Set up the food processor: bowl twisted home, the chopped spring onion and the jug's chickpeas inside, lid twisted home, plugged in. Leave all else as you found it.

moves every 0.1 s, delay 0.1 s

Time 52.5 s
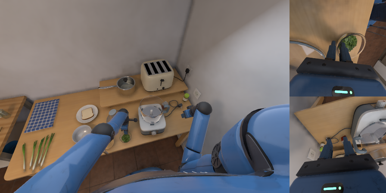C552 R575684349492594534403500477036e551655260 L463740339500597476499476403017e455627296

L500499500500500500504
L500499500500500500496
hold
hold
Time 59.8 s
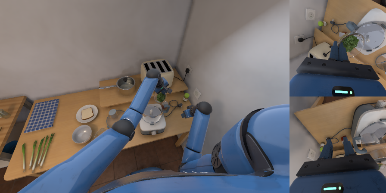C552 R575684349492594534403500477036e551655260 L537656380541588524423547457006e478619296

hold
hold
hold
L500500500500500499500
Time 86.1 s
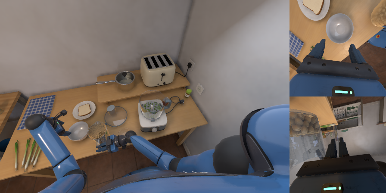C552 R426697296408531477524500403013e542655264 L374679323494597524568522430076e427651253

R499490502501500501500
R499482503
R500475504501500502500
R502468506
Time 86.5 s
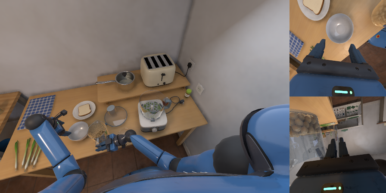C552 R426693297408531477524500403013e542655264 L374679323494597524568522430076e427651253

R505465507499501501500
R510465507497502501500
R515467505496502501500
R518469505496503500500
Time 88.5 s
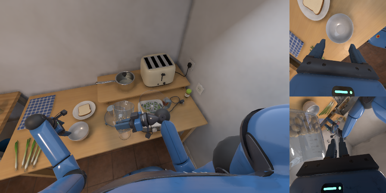C552 R467636310403524491497453412013e554655250 L374679323494597524568522430076e427651253

R519484508493505501500
R519486508493505501500
R520487509492504501500
R520488509492504501500
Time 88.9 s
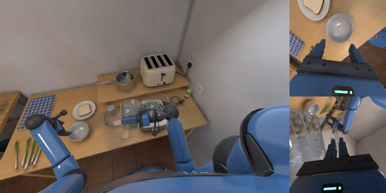C552 R476629313403522495490442419013e553655250 L374679323494597524568522430076e427651253

R519489510492505501500
R519492510492504502500
R520494511492504502500
R521497512492504502500
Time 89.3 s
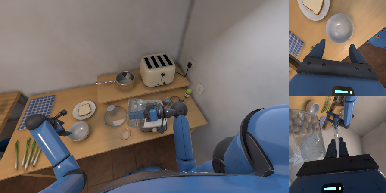C552 R485625318402521499486431428013e551655252 L374679323494597524568522430076e427651253

R522499512492504502500
R520500511493504502500
R516501509494503501500
R511501506496502501500
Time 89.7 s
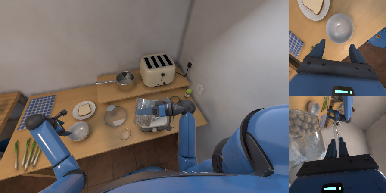C552 R494624323402518503484423439013e550655253 L374679323494597524568522430076e427651253

R507500504498501501500
hold
hold
R500499500500500500500
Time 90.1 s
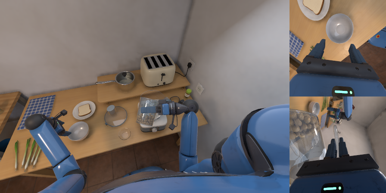C552 R498625325402517504484420442013e550655254 L374679323494597524568522430076e427651253

hold
hold
R500499499
R500499499500500500500
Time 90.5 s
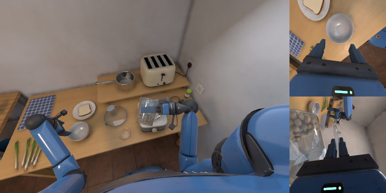C552 R498625325402517504484420443013e550655255 L374679323494597524568522430076e427651253

hold
hold
hold
hold
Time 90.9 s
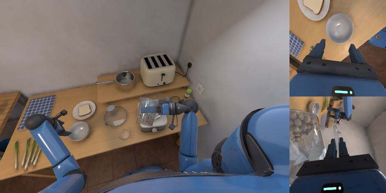C552 R498625325402517504484420443013e550655254 L374679323494597524568522430076e427651253

R500499501499500500500
R500498502
R501498503498501501500
R501498504496501501500
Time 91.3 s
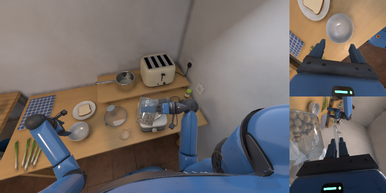C552 R497625326402517504484419444013e550655255 L374679323494597524568522430076e427651253

R502498505496500501500
R502498505496500501500
R502497506495501501500
R501497506495501501500
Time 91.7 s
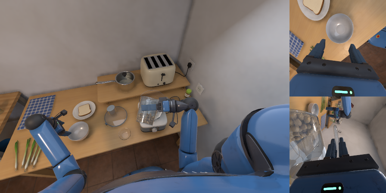C552 R498624328401516503485415450013e551655257 L374679323494597524568522430076e427651253

R502497505495501501500
R503497505495501502500
R503497506495500502500
R502497507495500501500
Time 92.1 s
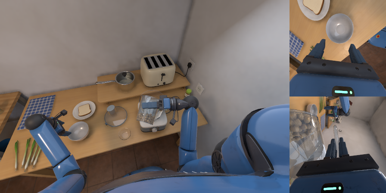C552 R499623331401514503486410458013e551655260 L374679323494597524568522430076e427651253

R501497506495501501500
R501497506495501501500
R502497506495500501500
R502497506495500501500 L500499499
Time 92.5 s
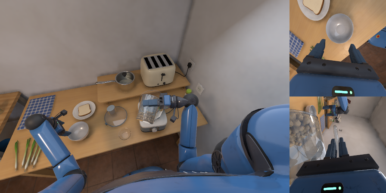C552 R500622334401513503487407465013e551655263 L374679323494597524568522430076e427651253

R502497506495501502500
R502496506495501502500
R502496506495500501500
R503497506495500501500
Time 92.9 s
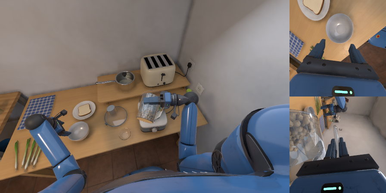C552 R501621336401511502489404473013e551655266 L374679323494597524568522430076e427651253

R503497507495500502500
R502497507494500502500
R502497507494500502500
R502497507495500502500
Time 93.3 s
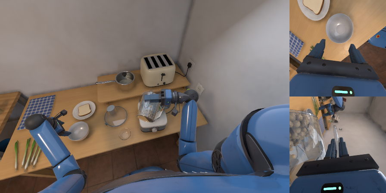C552 R502620340400509501491402481013e552654270 L374679323494597524568522430076e427651253

R502496506495500501500
R502496506495500501500
R502498506494501502500
R502498506494501502500
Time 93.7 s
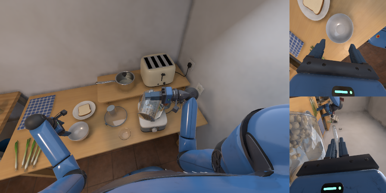C552 R503619343400507500493401488013e552654273 L374679323494597524568522430076e427651253

R502497506495500501500
R502497506495500501500
R502498506495500502500
R502497507495500502500
